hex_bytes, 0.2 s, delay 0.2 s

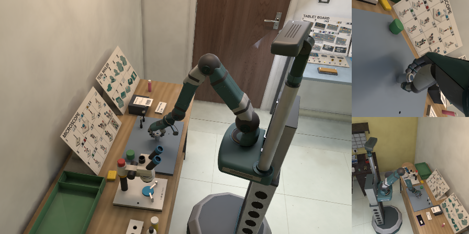R -61 1255 1263, 1 97 26, -100 0 4, 28, tips 16 24 125, 24 68 125, 6 68 125. Base. Camera 1321, 2 66 75, 100 -4 0

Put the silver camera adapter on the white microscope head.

800800800800800800E128178857EA7F68087F78007AB7E9800800800
